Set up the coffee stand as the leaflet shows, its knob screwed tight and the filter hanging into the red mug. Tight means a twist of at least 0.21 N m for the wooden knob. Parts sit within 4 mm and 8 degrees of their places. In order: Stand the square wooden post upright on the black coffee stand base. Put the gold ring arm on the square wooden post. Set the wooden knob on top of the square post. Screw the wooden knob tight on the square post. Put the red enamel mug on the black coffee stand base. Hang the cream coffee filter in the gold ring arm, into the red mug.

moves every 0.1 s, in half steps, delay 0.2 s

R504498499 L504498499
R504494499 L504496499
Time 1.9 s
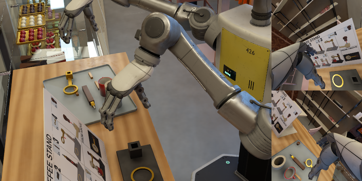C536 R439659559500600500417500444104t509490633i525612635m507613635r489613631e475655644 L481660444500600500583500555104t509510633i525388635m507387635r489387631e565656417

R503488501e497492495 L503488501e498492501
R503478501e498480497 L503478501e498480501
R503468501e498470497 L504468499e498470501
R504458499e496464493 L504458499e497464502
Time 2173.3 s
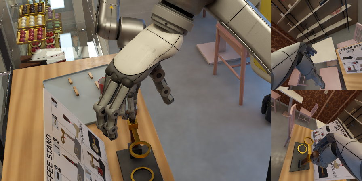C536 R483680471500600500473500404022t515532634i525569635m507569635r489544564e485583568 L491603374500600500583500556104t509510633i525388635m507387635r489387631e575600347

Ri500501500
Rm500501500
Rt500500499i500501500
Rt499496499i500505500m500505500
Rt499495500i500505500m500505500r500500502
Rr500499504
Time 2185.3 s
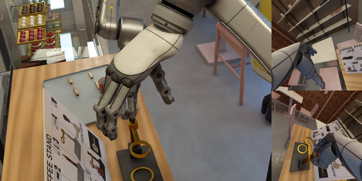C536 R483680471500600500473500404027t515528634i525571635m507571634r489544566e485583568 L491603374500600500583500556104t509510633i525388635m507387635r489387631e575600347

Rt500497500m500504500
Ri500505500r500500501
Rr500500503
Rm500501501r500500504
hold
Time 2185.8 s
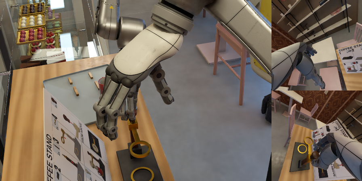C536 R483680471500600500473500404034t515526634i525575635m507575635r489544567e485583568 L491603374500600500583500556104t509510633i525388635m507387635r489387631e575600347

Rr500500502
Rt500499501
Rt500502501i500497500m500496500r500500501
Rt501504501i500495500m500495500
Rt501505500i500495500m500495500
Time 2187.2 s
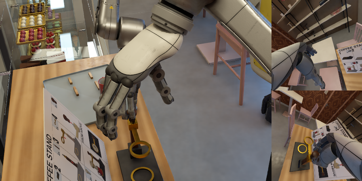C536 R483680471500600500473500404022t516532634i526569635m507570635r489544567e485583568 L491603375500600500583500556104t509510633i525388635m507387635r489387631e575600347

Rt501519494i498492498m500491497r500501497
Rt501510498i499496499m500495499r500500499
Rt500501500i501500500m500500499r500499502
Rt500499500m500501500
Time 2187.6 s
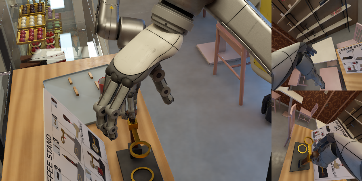C536 R483680471500600500473500404022t515531634i525569635m506569635r489545563e485583568 L491603375500600500583500556104t509510633i525388635m507387635r489387631e575600347

Ri500501500
Ri500501500m500501500
Rt500500499i500502500m500501500
Rt499496500i500505500m500505500
Rt499496500i500504500m500504500
Ri500502500
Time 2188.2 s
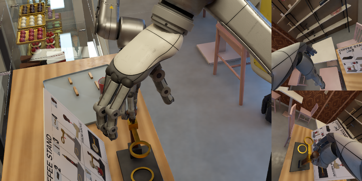C536 R483680471500600500473500404027t515529634i526571635m506572635r489544565e485583568 L491603374500600500583500556104t509510633i525388635m507387635r489387631e575600347

Ri500501500m500502500r500500503
Ri500501500r500500504
Ri500502500r500500504
Rr500500503
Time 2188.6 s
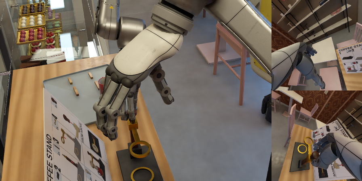C536 R483680471500600500473500404034t514525634i526575635m506576635r489544567e485583568 L491603374500600500583500556104t509510633i525388635m507387635r489387631e575600347

hold
Rt501504500i500497500m501497500
Rt501505500i500496500m501495500r500500501
Ri500496500
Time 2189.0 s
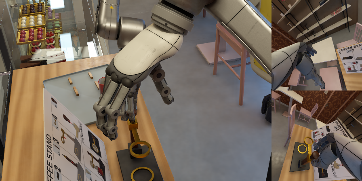C536 R483680471500600500473500404034t514526634i526576635m506576635r489544571e485583568 L491603375500600500583500556104t509510633i525388635m507387635r489387631e575600347

Rt501504500i500496500m500495500
Rt500499500i500498500m500499500
Rt501508498i499497499m499496498r500500499
Rt501515495i499495498m499494497r500500497
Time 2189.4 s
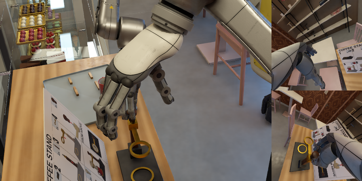C536 R483680471500600500473500404025t515529634i526570635m507571635r489544571e485583568 L491603375500600500583500556104t509510633i525388635m507387635r489387631e575600347

Rt501510497i499498499m500496498
Rt500511497i499497499m500496498r500500497
Rt500513497i499495499m500494498r500500497
Rt501514496i499494499r500500497
Rt501515496i499493499m500493498r500500497
Rt501516496m500492498r500501497
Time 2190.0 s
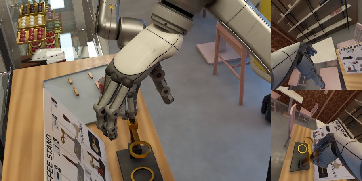C536 R483680471500600500473500404023t515532633i525570634m507570634r489544567e485583568 L491603375500600500583500556104t509510633i525388635m507387635r489387631e575600347

Rt500508498i500497499m500496499r500500499
Rt500500499i500501500m500501500r500500502
Rt500499500
Ri500501500m500501500
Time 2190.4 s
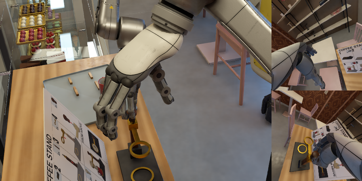C536 R483680471500600500473500404022t515531634i525570635m507570635r489544564e485583568 L491603375500600500583500556104t509510633i525388635m507387635r489387631e575600347

Rt500499500i500501500m500501500
Ri500502500m500502500
Rt500498500i500503500m500504500
Rm500503500
hold
Rt500498500i500502500m500501500r500500502
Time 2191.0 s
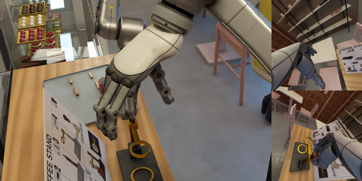C536 R483680471500600500473500404030t515528634i525573635m507574635r489544566e485583568 L491603374500600500583500556104t509510633i525388635m507387635r489387631e575600347

Rm500501500r500499503
Rt500498500i500502500r500500504
Rm500501500r500500503
hold
Rt500503500i500498500m500497500
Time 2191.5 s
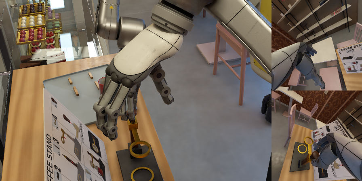C536 R483680471500600500473500404034t515526634i525575635m507576635r489543569e485583568 L491603374500600500583500556104t509510633i525388635m507387635r489387631e575600347

Rt501504500i500496500m500496500
Rm500496500
Rt500503500i500496500m500496500
Ri500497500m500496500
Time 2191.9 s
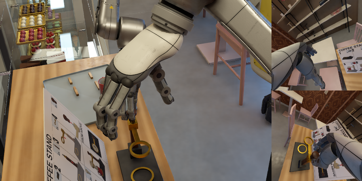C536 R483680471500600500473500404028t515529634i525573635m507573635r489544571e485583568 L491603375500600500583500556104t509510633i525388635m507387635r489387631e575600347

Rt500499500i500501500m500501500
Rt500507499i500498500m500498499r500500499
Rt501512497i499496499m500495498r500500497
Rt500509498i499497499m500496499
Rt501510498i499496499m500494499r500500497
Rt501512497i500494499m500493498r500500497
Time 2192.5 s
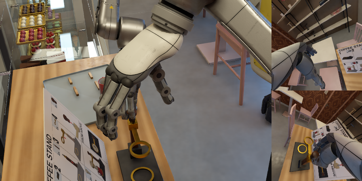C536 R483680471500600500473500404023t515531634i525570635m507571635r489544569e485583568 L491603375500600500583500556104t509510633i525388635m507387635r489387631e575600347

Rt501515496i500493498m500492497r500500497
Rt501516496r500500497
Rt500508498i499497499m500496499r500500499
Rt500499500i499501500m500500501r500500502
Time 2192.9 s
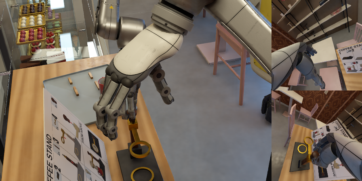C536 R483680471500600500473500404022t515531634i526569635m507570635r489544564e485583568 L491603375500600500583500556104t509510633i525388635m507387635r489387631e575600347

Rm500501500
Rt500499500i500501500m500501500
Ri500501500m500501500
Rt500499500i500502500m500502500
Rt499496500i500504500m500505500
hold
Rr500500501
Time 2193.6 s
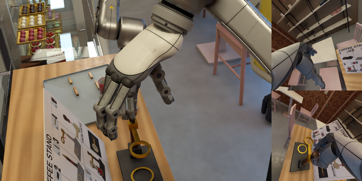C536 R483680471500600500473500404028t515528634i525572635m507572635r489544567e485583568 L491603374500600500583500556104t509510633i525388635m507387635r489387631e575600347

Rt500499500i500502500r500500502
Rr500500503
Rr500500503
hold
hold
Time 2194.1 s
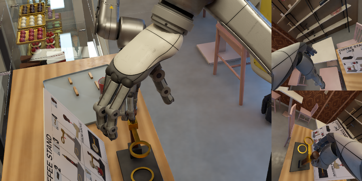C536 R483680471500600500473500404035t514525634i525576635m507576635r489544569e485583568 L491603374500600500583500556104t509510633i525388635m507387635r489387631e575600347

Rt500503500i500498501m500496500r500500501
Rt501504501i500497501m500495500
Rt501504500i500496500m500495500
Rt501504500i500494500m500495500
Rt500503499i500497499m500498499
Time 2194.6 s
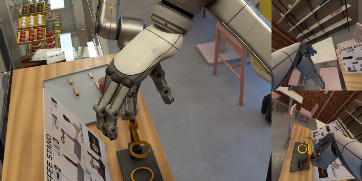C536 R483680471500600500473500404029t515528634i525574636m507572635r489544571e485583568 L491603374500600500583500556104t509510633i525388635m507387635r489387631e575600347

Rt501511497i500495499m499495498r500500498
Rt501517495i499493498m499493497r500500497
Rt501516495r500500497
Rt501516496i499493498m500492497r500500497
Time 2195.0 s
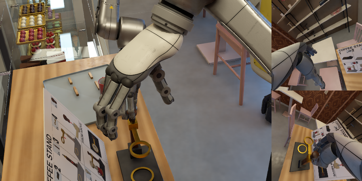C536 R483680471500600500473500404023t515531634i525570635m506570635r489544570e485583568 L491603375500600500583500556104t509510633i525388635m507387635r489387631e575600347

Rt501515496r500500497
Rt501515496r500500497
Rt501515496r500500497
Rt500514496i499494498m500493497r500501497
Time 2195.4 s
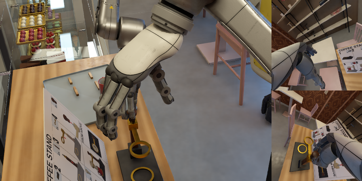C536 R483680471500600500473500404022t515531634i525569635m507570635r489544566e485583568 L491603375500600500583500556104t509510633i525388635m507387635r489387631e575600347

Rt500507498i500497499m500497499r500500499
Rt500501500i500500501m499500500r500500502
Rt500499500i500501500m500501500
hold
Rt500499500i500501500m501501500
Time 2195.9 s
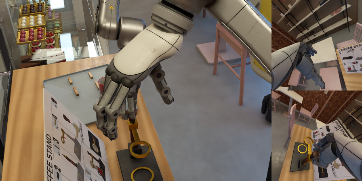C536 R483680471500600500473500404025t515529634i526570635m506571635r489544566e485583568 L491603374500600500583500556104t509510633i525388635m507387635r489387631e575600347

Ri500502500m500501500
Rt499496500i500504500m500505500
Ri500504500m500504500
hold
Rt500499500i500502500m500501500r500499503
Rm500501500r500499504
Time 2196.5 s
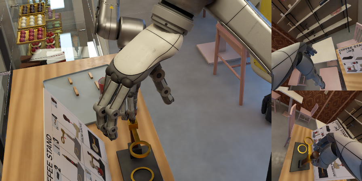C536 R483680471500600500473500404033t514526634i526575635m507575635r489544566e485583568 L491603374500600500583500556104t509510633i525388635m507387635r489387631e575600347

Ri500501500r500500504
hold
hold
Rt501503500i500497500m500497500r500500501
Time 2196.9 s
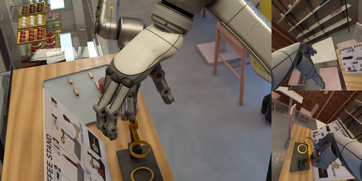C536 R483680471500600500473500404035t514525634i526576635m507576635r489543570e485583568 L491603374500600500583500556104t509510633i525388635m507387635r489387631e575600347

Rt501505500i500495500m500495500
hold
Rt501504500i500495500m500495500
Rt500499500i500499500m500499500
Rt500508498i499497499m500497499r500500499
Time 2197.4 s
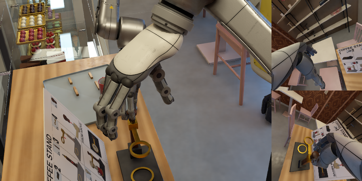C536 R483680471500600500473500404027t515529634i526571635m507572635r489544571e485583568 L491603375500600500583500556104t509510633i525388635m507387635r489387631e575600347

Rt501517495i499493498m500493497r500500497
Rt502524493i499490497m499490496
Rt502522493i499490497r500500497
Rt502522493i498489497m499489496r500500497
Rt502521493m500489496r500500497
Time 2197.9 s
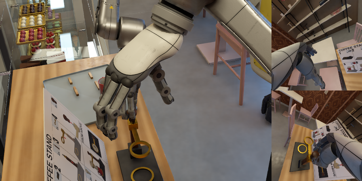C536 R483680471500600500473500404022t516532634i526569635m506570635r489544568e485583568 L491603375500600500583500556104t509510633i525388635m507387635r489387631e575600347

Rt501514496i499492498m500493498r500500497
Rt500513496i499493498m500494498r500501497
Rt500507498i499497499m500497499r500500499
Rt500501500i499500500m500499500r500500502
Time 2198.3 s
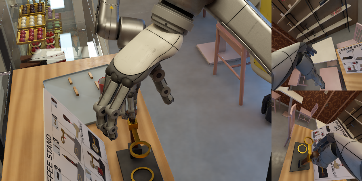C536 R483680471500600500473500404022t515531634i526569635m506569635r489544564e485583568 L491603374500600500583500556104t509510633i525388635m507387635r489387631e575600347

Rt500501500i500501500m500501500
Rt500500499
Rt500500499i500501500m500501500
Ri500501500m500501500
Rt499496500i500505500m500505500
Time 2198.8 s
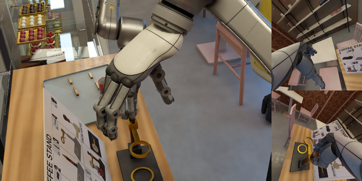C536 R483680471500600500473500404025t515529634i526570635m506571635r489544566e485583568 L491603374500600500583500556104t509510633i525388635m507387635r489387631e575600347

Rt499495501i500505500m500505500r500500502
Rr500500504
Rt500498500i500502500
Rm501501500r500500503
Rt500501500
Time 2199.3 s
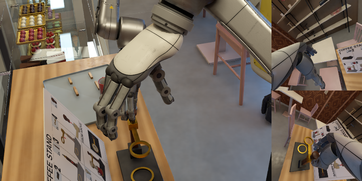C536 R483680471500600500473500404036t514524634i525576635m506576635r489544569e485583568 L491603374500600500583500556104t509510633i525388635m507387635r489387631e575600347

hold
hold
Rt500502500i500497500m500496500
Rt501505500i500496500m500495500
Ri500496500m500495500
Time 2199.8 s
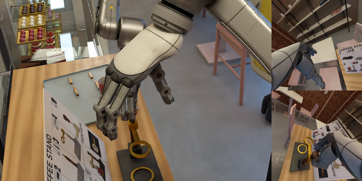C536 R483680471500600500473500404035t514525634i526576635m507576635r489544571e485583568 L491603374500600500583500556104t509510633i525388635m507387635r489387631e575600347

Rt501504500i500496500m500495500
Rt501504500i500496500
Rt500507498i500497499m500497498r500500499
Rt501515496i499495498m499494497r500500497
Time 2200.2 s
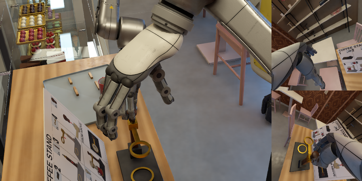C536 R483680471500600500473500404025t515529634i526570635m507571636r489544571e485583568 L491603375500600500583500556104t509510633i525388635m507387635r489387631e575600347

Rt501515495i499495498m499493497
Rt501514496r500500497
Rt501515496i499494499m500492498r500500497
Rt501514496r500500497
Rt501515496r500500497
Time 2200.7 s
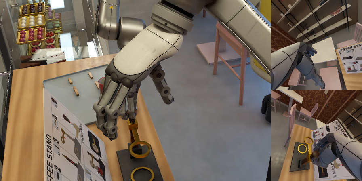C536 R483680471500600500473500404022t515532633i525570635m506570635r489544567e485583568 L491603375500600500583500556104t509510633i525388635m507387635r489387631e575600347

Rt501515496r500501497
Rt500507498i500497499m500496498r500500499
Rt500501500i500501500m499500500r500500502
Rt500499500m500501500
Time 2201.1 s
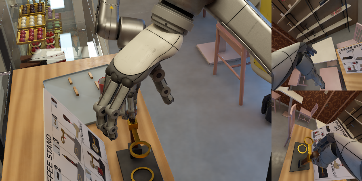C536 R483680471500600500473500404022t515531634i525569635m507570635r489544564e485583568 L491603375500600500583500556104t509510633i525388635m507387635r489387631e575600347

Ri500501500m500501500
Rt500500499i500501500m501501500
Rt500499500i500502500m500501500
Rt499496500i500504500m500505500
Rm500504500
Rm500504500r500500501
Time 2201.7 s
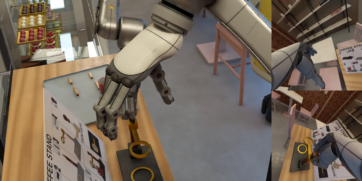C536 R483680471500600500473500404027t515528634i525572635m507572635r489544566e485583568 L491603374500600500583500556104t509510633i525388635m507387635r489387631e575600347

Rt500499500i500502500r500499503
Rr500499504
hold
Rr500500502
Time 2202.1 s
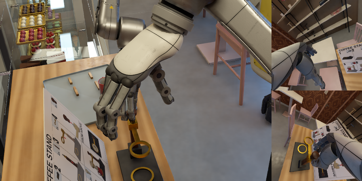C536 R483680471500600500473500404035t514525634i526576635m507576635r489543569e485583568 L491603374500600500583500556104t509510633i525388635m507387635r489387631e575600347

hold
Rt500503500i500498500m500496500r500500501
Rt501504500i500496500m500495500
Rm500495500
Rt500503500i500496500m500495500
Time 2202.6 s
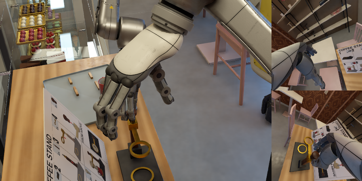C536 R483680471500600500473500404030t515527634i526574635m507573635r489543571e485583568 L491603374500600500583500556104t509510633i525388635m507387635r489387631e575600347

Rt500503500i500496500
Rt500498500i500499500m500500499
Rt500505499i500499500m500497499r500500499
Rt501512497i499496499m500494498r500500497
Rt501517496i499494498m500492497
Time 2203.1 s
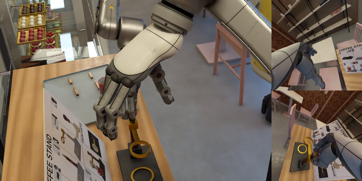C536 R483680471500600500473500404026t515529634i526570635m507570635r489543571e485583568 L491603374500600500583500556104t509510633i525388635m507387635r489387631e575600347

Rt501515496i499494498m500492497r500500497
Rt501516496i499493498m500490497r500500497
Rt501515496m500491497r500500497
Rt501515496r500500497
Rt501515496i499494499r500501497
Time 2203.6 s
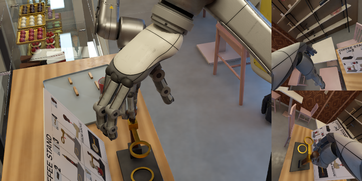C536 R483680471500600500473500404022t515531634i525569635m507569635r489543566e485583568 L491603375500600500583500556104t509510633i525388635m507387635r489387631e575600347

Rt501514496i499495499m499492497r500501497
Rt500507498i500497499m500496498r500500499
Rt500501500i500500499m501500500r500499502
Rt500499500i500501500m500501500
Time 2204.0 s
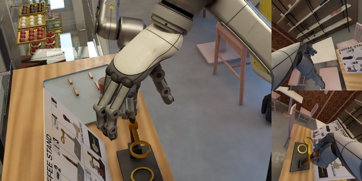C536 R483680471500600500473500404022t515531634i525569635m507569635r489544563e485583568 L491603375500600500583500556104t509510633i525388635m507387635r489387631e575600347

Rm500501500
Rt500499500i500501500m500501500
Ri500501500m500501500
Rt499496500i500504500m500505500
Rm500504500
Rr500500501
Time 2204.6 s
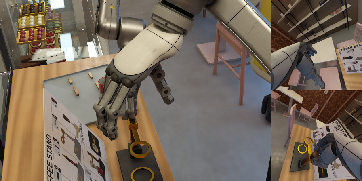C536 R483680471500600500473500404027t515528634i525571635m507571635r489543565e485583568 L491603374500600500583500556104t509510633i525388635m507387635r489387631e575600347

Rt500499500i500502500m500502500r500500503
Ri500502500r500500505
hold
Rr500500503
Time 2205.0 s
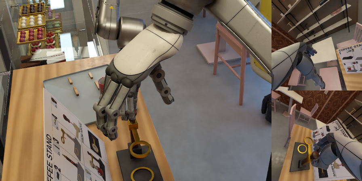C536 R483680471500600500473500404034t514525634i525575635m507576635r489543567e485583568 L491603374500600500583500556104t509510633i525388635m507387635r489387631e575600347

hold
Rt501503500i500498500m500496500r500500501
Rt501505500i500496500m500495500
Rm500495500
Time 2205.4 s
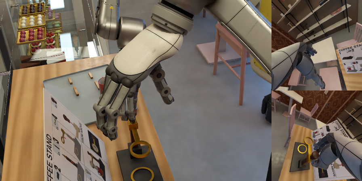C536 R483680471500600500473500404035t514525634i525576635m507576635r489543571e485583568 L491603374500600500583500556104t509510633i525388635m507387635r489387631e575600347

Rt501504500i500496500m500495499
Rt500499500i500496500m500497500
Rt500502499i500499500m500498499
Rt501510497i499498499m499495498r500501498
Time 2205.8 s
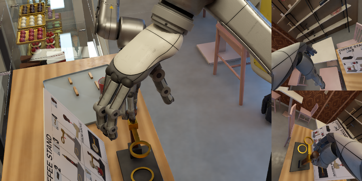C536 R483680471500600500473500404026t515528634i526570635m507570636r489543571e485583568 L491603375500600500583500556104t509510633i525388635m507387635r489387631e575600347

Rt501511497i499498499r500500497
Rt501510498r500500497
Rt500511498i500496499m500494498r500500497
Rt501513497i500495499m500493498r500500497
Rt501514496i500494498r500500497
Rt501515496i499493498m500492497r500501497
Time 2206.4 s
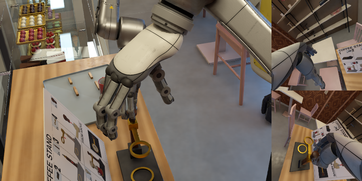C536 R483680471500600500473500404023t515531634i525570635m506570635r489543567e485583568 L491603375500600500583500556104t509510633i525388635m507387635r489387631e575600347

Rt500508498i499497499m500496498r500500499
Rt500499500i500501500m500501500r500500502
hold
Rt500499500i500501500m500501500
